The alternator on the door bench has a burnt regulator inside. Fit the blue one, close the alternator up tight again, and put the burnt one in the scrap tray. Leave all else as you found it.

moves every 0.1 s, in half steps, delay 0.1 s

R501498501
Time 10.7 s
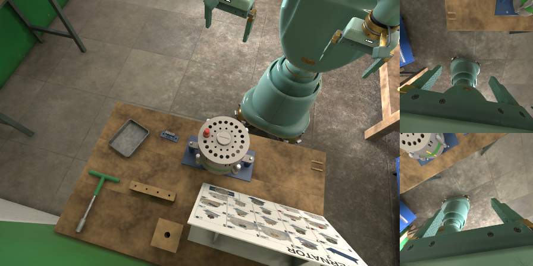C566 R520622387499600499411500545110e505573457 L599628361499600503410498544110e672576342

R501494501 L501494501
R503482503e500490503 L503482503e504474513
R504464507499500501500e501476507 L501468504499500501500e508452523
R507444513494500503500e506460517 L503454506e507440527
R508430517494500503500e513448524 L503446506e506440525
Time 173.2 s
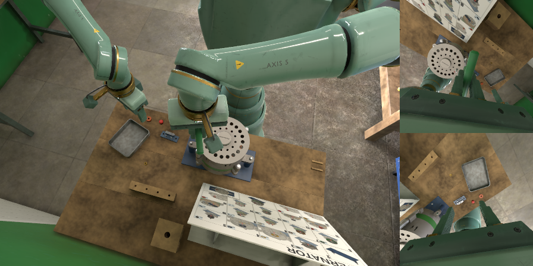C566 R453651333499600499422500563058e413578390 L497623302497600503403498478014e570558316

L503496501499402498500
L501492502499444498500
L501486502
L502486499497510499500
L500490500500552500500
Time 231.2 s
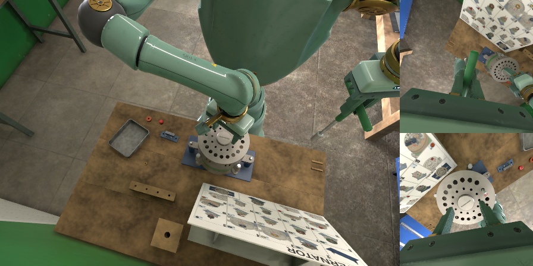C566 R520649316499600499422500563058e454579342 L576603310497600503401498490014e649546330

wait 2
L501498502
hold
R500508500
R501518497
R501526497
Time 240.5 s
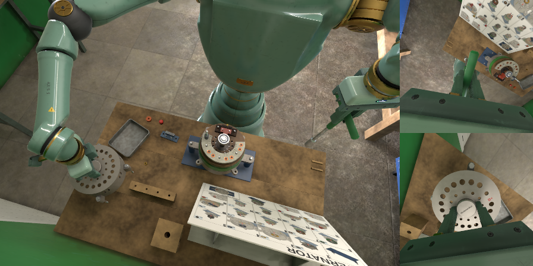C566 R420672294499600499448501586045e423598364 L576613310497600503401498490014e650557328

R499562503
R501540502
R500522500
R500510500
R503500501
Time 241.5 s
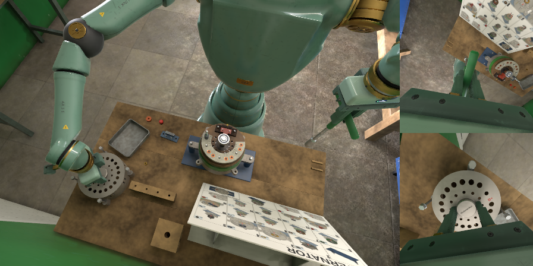C566 R419687294499600499449500586045e427607361 L576613310497600503401498490014e650557328

hold
hold
hold
hold
R501494502 L501494502
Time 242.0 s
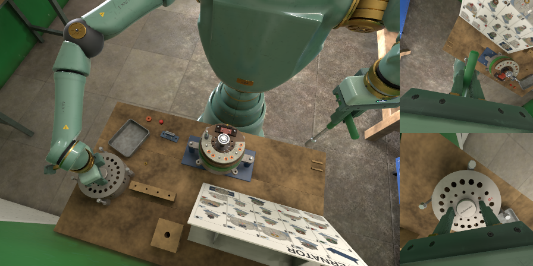C566 R419687294499600499449500586058e427607361 L576613310497600503401498490014e650557328

R501482502e500486504 L501482502e499484503
R501464502e506470506 L499466503497500499500e500468507
R501452502497500499500e509460504 L500454504e498456508
R501456502e514460500 L502454503e498454508
R501468502500500500500e517470497 L500466500e498460504
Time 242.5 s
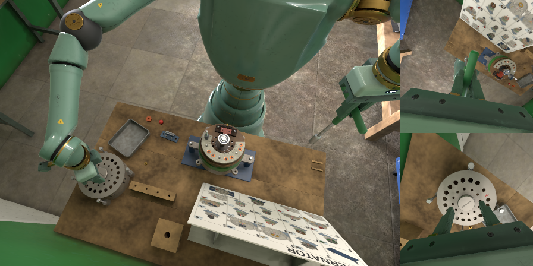C566 R419680294499600498449501586058e427602362 L576606310498600501401498490014e650551329

L499486498503500501500
R500500500
L500498500500500500500
R500496500500500500500 L500496500
hold
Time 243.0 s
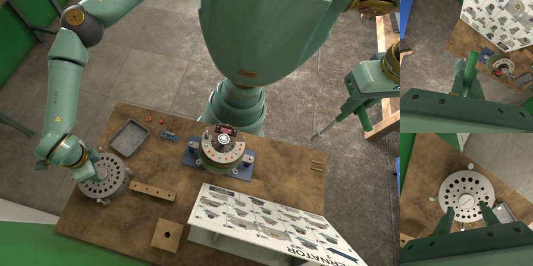C566 R419678294499600499449501586058e430598361 L576603309498600502401498490014e649546330

R503496501500500500489
R519492504500496500500
R542484511500490500500
R568474514500484500500
R585468515500480500500
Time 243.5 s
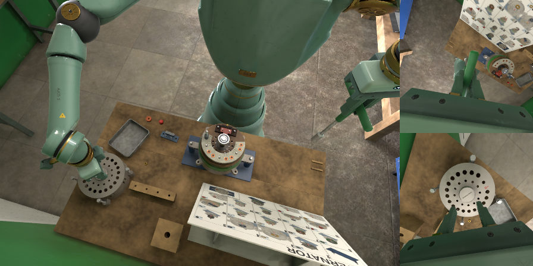C566 R425675295499600499445500583047e428596363 L576603310498600502401498490014e649546330

R594466518502478499500
R597466522502478499500
R596466524502478499500
R597464526502478499500
R598462523502478499500
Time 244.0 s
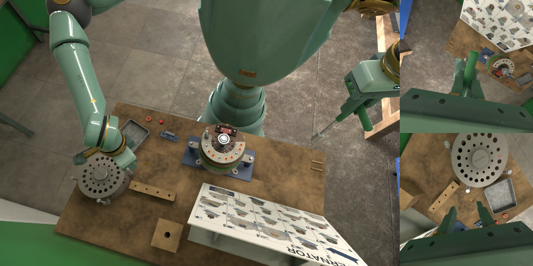C566 R449667300499600499429500571047e425590365 L576603310498600502401498490014e649546330

R597462519502478499500
R597462519502478499500
R598462521502478499500
R597466522502478499500
R598466521500478500500
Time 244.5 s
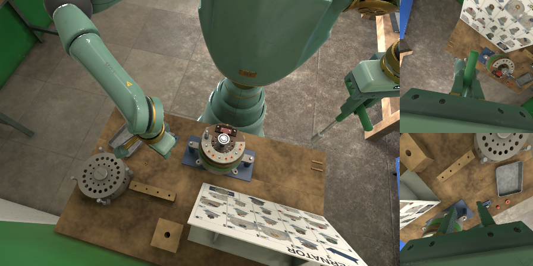C566 R475657306499600499417500556047e429584360 L576603310498600502401498490014e649546330

R599466522500478500500
R597466522502478499500
R595466523502478499500
R596468520502478499500
R598474521501478497500
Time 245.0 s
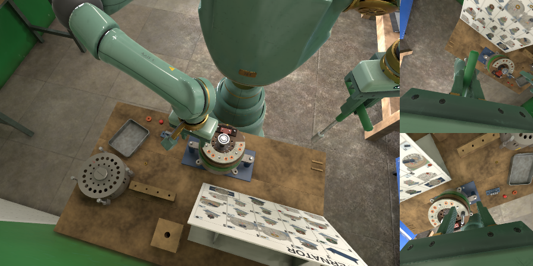C566 R500649312499600499408499538047e439579351 L576603310498600502401498490014e649546330

R597484522499480498500
R576502518500484500500
R551518513500488500500
R526524507
R509520504
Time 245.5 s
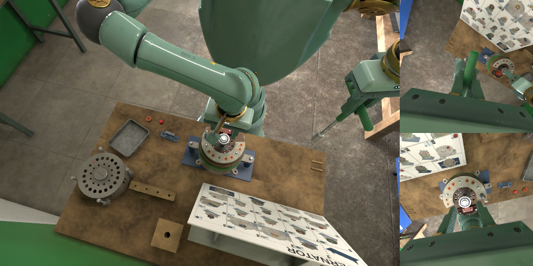C566 R519649316499600499403499524047e453578343 L576603310498600502401498490014e649546330

R501510502
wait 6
R500500500
hold
hold
hold
R500512500
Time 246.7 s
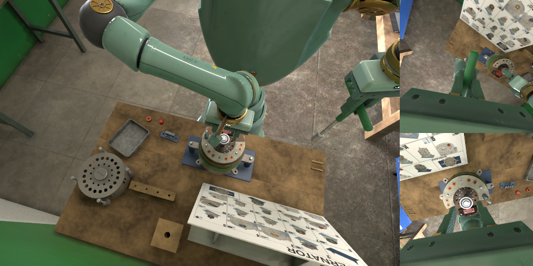C566 R519651316499600499403500524047e454580342 L576603310498600502401498490014e649546330

R500524500
R497530499
R497526499
R498520501
R501514502
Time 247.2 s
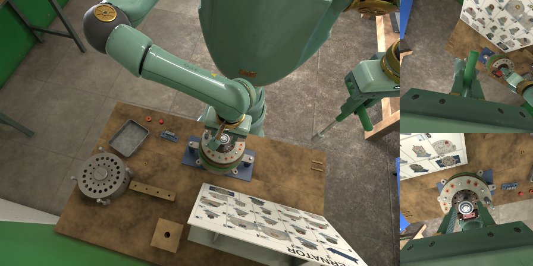C566 R519657316499600499403499524047e454583342 L576603310498600502401498490014e649546330

hold
hold
hold
R500498500500500500479
hold
hold
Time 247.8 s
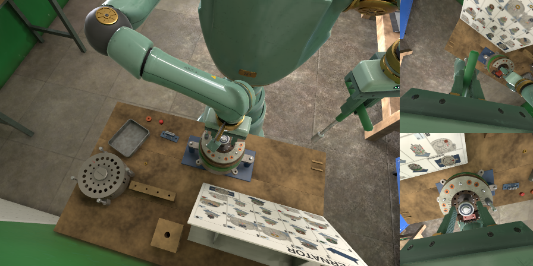C566 R519658316499600499403500524034e454584341 L576603310498600502401498490014e649546330

hold
R498500501
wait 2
R500494500
R500486500
R500476500
R498464501
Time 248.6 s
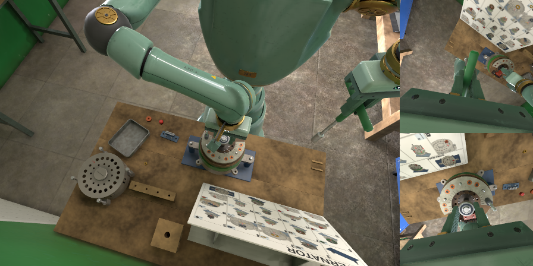C566 R519657315500600499403500524034e454584341 L576603309498600502401498490014e649546330

R496450498
R486438492
R456452483
R423482475
R405504470
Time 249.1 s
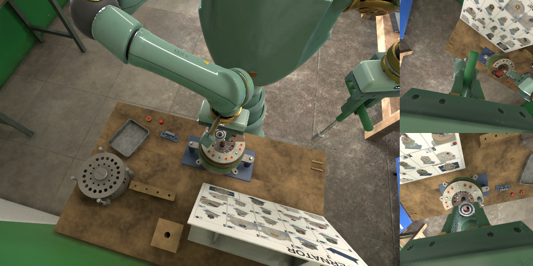C566 R513645313500600499403500524034e451576344 L576603310497600502401498490014e649546330

R405514470
R416528473500500500500
R428544477
R435560480
R436570481
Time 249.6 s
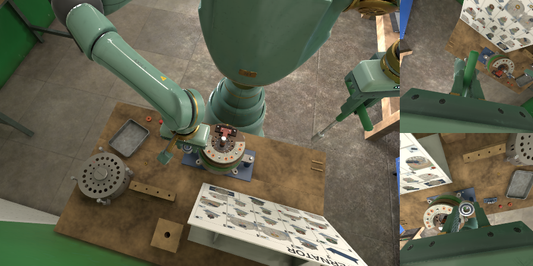C566 R491653305500600500403500524034e439578351 L576603310497600502401498490014e649546330

R441580481
R445586480
R450586482
R450586484
R451586486
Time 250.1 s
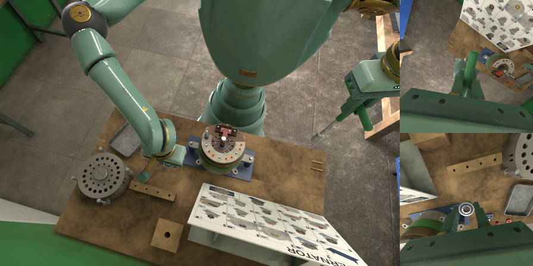C566 R476674300500600500403500524034e437590353 L576603310498600502401498490014e649546330

R451588486
R456588487
R465584489
R481568493
R495546496
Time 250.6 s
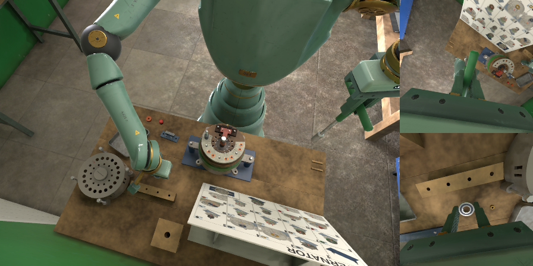C566 R465697297500600500403500524034e440604353 L576603310498600502401498490014e649546330

R502524499
R503512501
hold
hold
hold
R500498500500498500514
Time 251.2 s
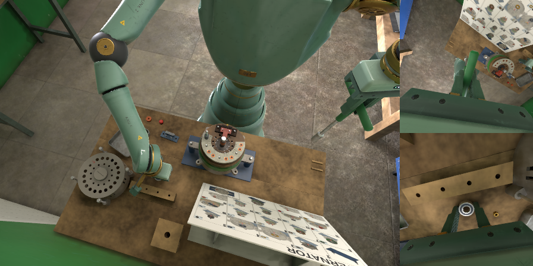C566 R465702297500600499403500524034e443609353 L576603310498600502401498490014e649546330

R500498500500498500513
hold
hold
R501488502
R503470501
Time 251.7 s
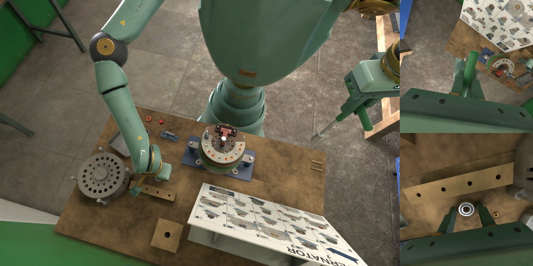C566 R465702297500600499403500523047e443609353 L576603310498600502401498490014e649546330

R509446504500502500481
R519424507
R532410513500500500500e472448508
R542406518
R550406523
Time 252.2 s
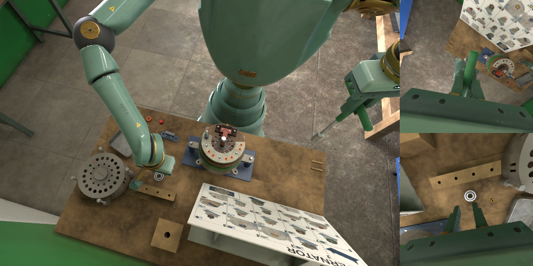C566 R470685298500600499403500524028e438600354 L576603310498600502401498490014e649546330

R554406525
R555406527
R555406527
R558410527
R561420530
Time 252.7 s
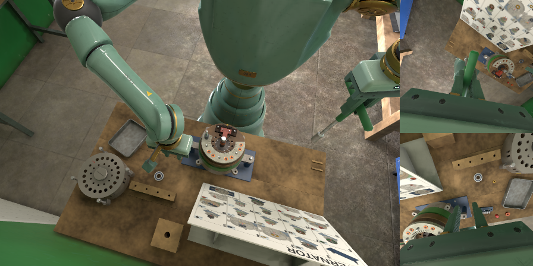C566 R483661305499600498403500524028e435585354 L576603310498600502401498490014e649547330

R567434531
R574446534
R583462537
R592482541
R592496541
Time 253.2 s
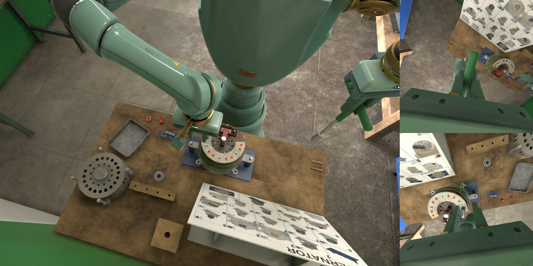C566 R502647313499600499403500524028e441576350 L576603310498600502401498490014e649547330

R587504540
R568514533
R543526520
R521530510
R508524505
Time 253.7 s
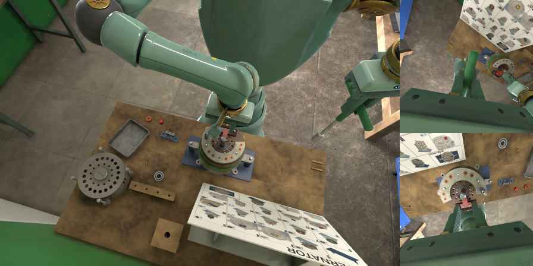C566 R520650321499600499403499524028e452579343 L576603310498600502401498490014e649546330

R502514503
R501506502
hold
R500498500
hold
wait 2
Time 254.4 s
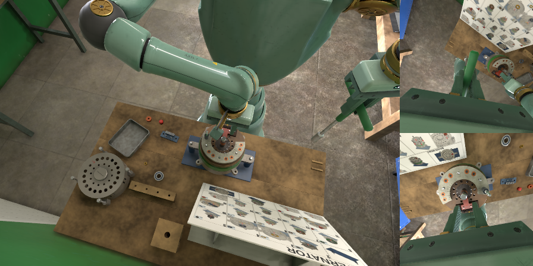C566 R520653321500600499403500524028e453581342 L576603310498600502401498490014e649547330

R500508500506500498500
R502516499512500497500
R502526496517500497500
R502532499518500495500
R501532502
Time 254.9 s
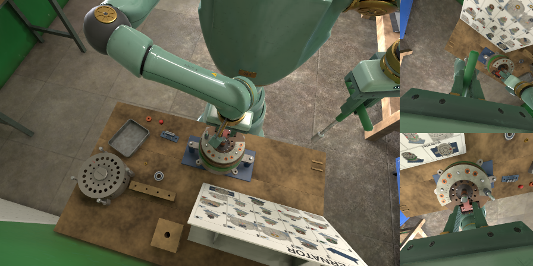C566 R521657321502600509403499523028e454584342 L576603310498600502401498490014e649547330

R500526504
R500516504
R501512502
hold
hold
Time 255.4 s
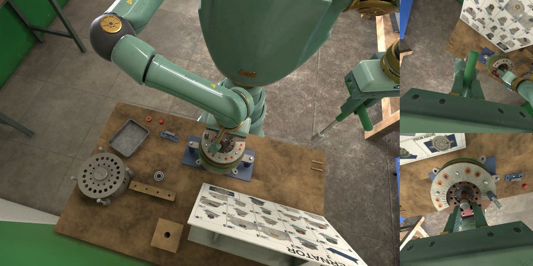C566 R521662321503599512403500524028e455588341 L576603310498600502401498490014e649547330

hold
R499498503500500500472
hold
hold
hold
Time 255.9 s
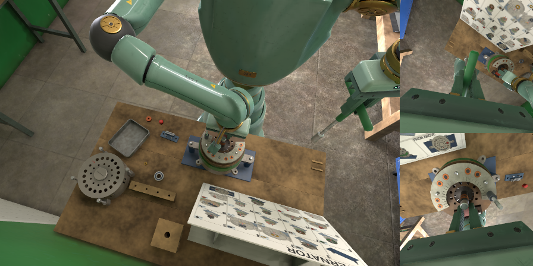C566 R521662321503599512403500524013e455588341 L576603310498600502401498490014e649547330

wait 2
R501498502496500500500
R501496502489500502500
R499494503483500503500
R499490503482500505500e495494503
R501484502488500503500
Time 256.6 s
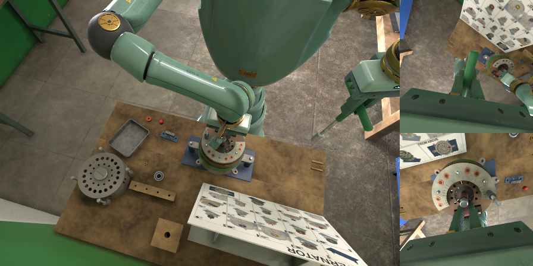C566 R521662321501600503403500523013e455587341 L576603310498600502401498490014e649547330

R501474502
R500454500
R496434500
R488426507
R474432519
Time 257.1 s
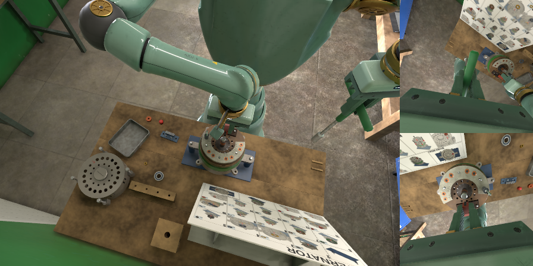C566 R520651321500600499403500524013e453581342 L576603310498600502401498490014e649546330

R448452538
R424478555
R416510562
R421536562
R433560554
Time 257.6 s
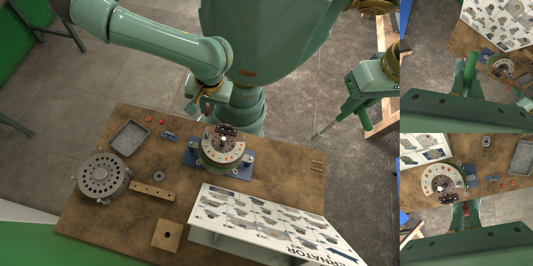C566 R504644333500600499403501524013e438574353 L576603310497600502401498490014e649546330

R442578546
R451586538
R455590533498500501500
R464590525
R475590521
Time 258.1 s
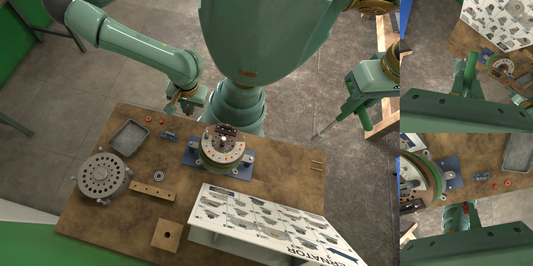C566 R490666343500600499403500524013e426585364 L576603310497600502401498490014e649546330

R486590511
R493590504
R497590499
R499588498
R500574500
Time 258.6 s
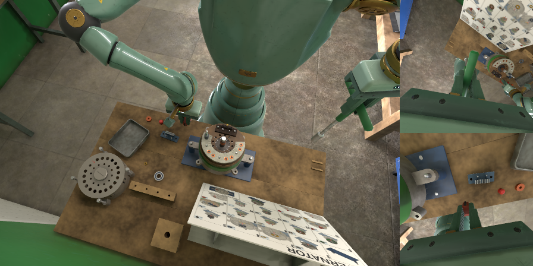C566 R487690345500600500403500524013e427599365 L576603310498600502401498490014e649546330

R500556500
R500532500
R500516500
R500506500
hold
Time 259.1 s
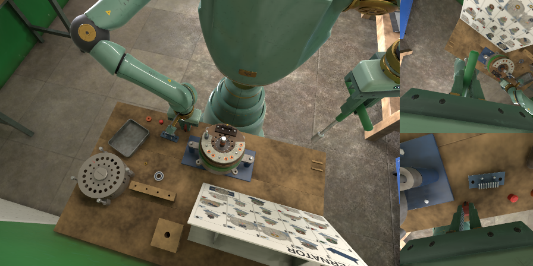C566 R487700345500600499403500524013e430607365 L576603310498600502401498490014e649546330

L500498500
hold
hold
R500500500
R500498500500500500515
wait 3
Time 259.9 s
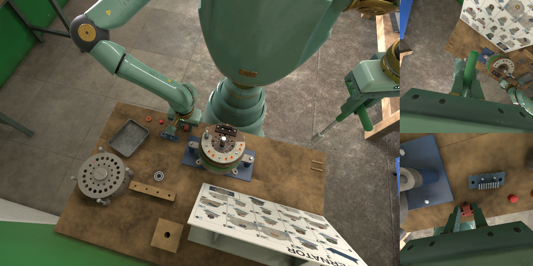C566 R487700345500600499403500524028e430607365 L576603310498600502401498490014e649546330

R501496502
R501480502
R501460502500500500540
R501434502500500500540
R501416502500500500540
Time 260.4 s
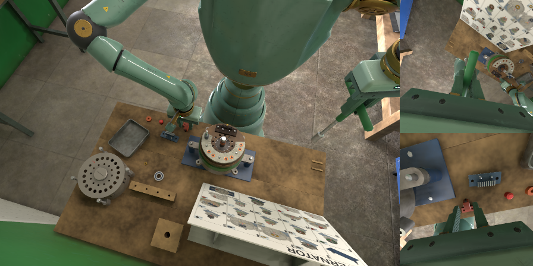C566 R487695345500600499403500524046e429604365 L576603310498600502401498490014e649546330

R503404501500500500521
R504400500
R508400497
R511406495
R520418490
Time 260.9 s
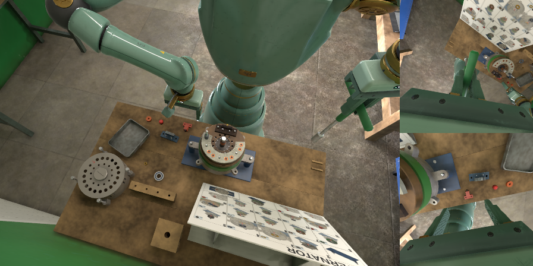C566 R489670345500600498403500524082e425590366 L576603310498600502401498490014e649546330

R529426486
R539438480
R549452476
R562466470e546494449
R572478464
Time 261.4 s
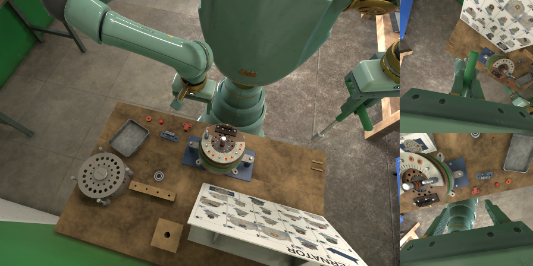C566 R498654340500600499403500524082e430580360 L576603310498600502401498490014e649546330

R582490458
R584498454
R579504460
R567508467
R539510480
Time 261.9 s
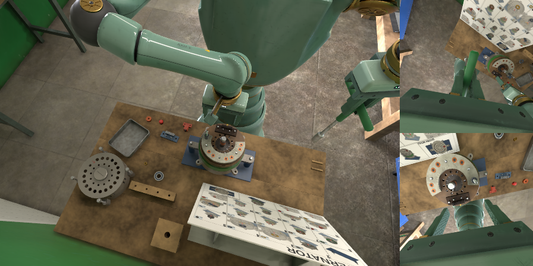C566 R519652329499600499403499524082e448581345 L576603309498600502401498490014e649546330

R514510491
R499508498
R498504501
hold
hold
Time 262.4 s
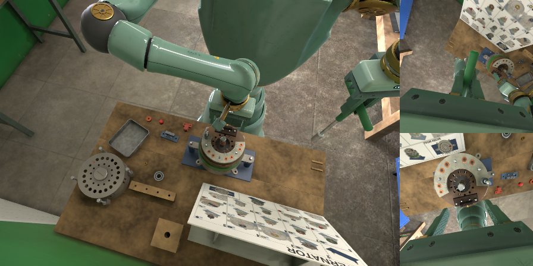C566 R522654327500600499403500524082e453583342 L576603310498600502401498490014e649546330

hold
hold
R501512502
R503526501
R503536501
R500538500
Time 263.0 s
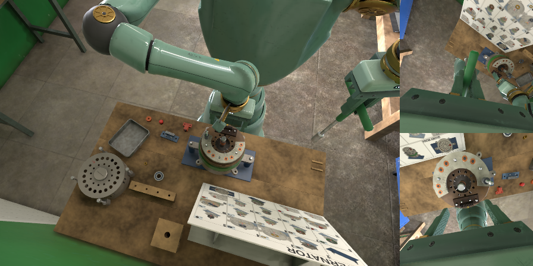C566 R522657327500600499403500524082e454584342 L576603310498600502401498490014e649546330

R500536500
R500530500
R501520502
R501512502
hold
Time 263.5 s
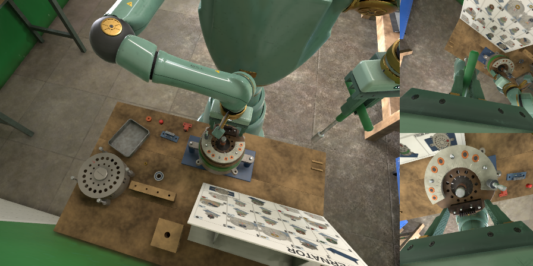C566 R523665327500600499403500524082e455590341 L576603310498600502401498490014e649546330

R498502501
R498500501502500499478
hold
hold
hold
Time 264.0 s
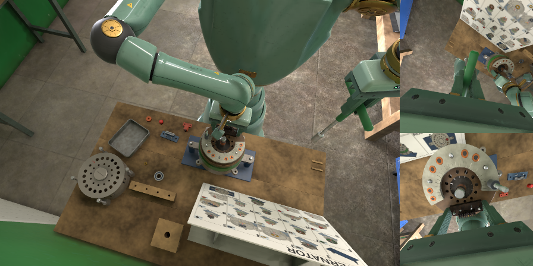C566 R522666327500600500403500524069e455590342 L576603310498600502401498490014e649546330

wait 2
R501492502
R501484502
R500476500
R498468501
R500450500
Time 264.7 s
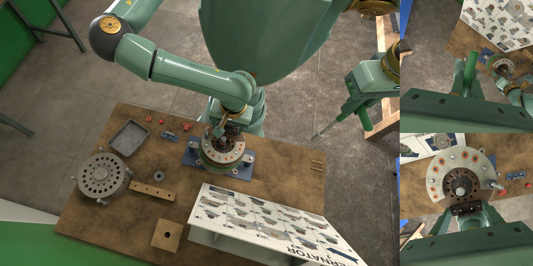C566 R522663327500600500403500524069e454589342 L576603309498600502401498490014e649546330

R498434501
R485426498
R463434497
R430458490e443474536
R403482486e425490550
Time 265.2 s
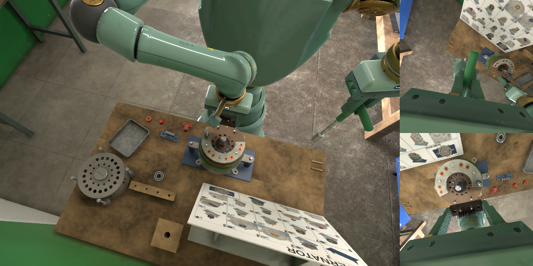C566 R517647326500600499403501523069e450578344 L576603310497600502401498490014e649546330

R389496482
R391502484499502503500
R400510488
R410522488
R419538488
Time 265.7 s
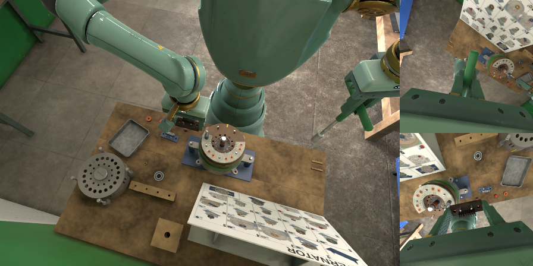C566 R490647322500600499403500524069e432576358 L576603310497600502401498490014e649547330

R430554487
R443570489
R454582491
R464594495
R467600497
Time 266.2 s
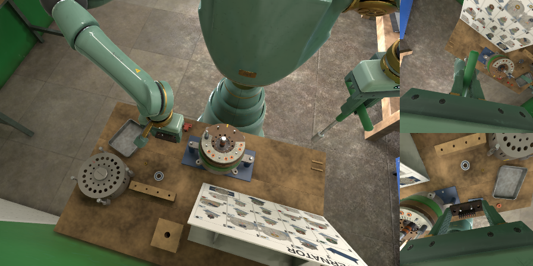C566 R474665319500600500403500524069e425584365 L576603310498600502401498490014e649547330

R471604495
R473606495
R475604497
R477598498
R487580499
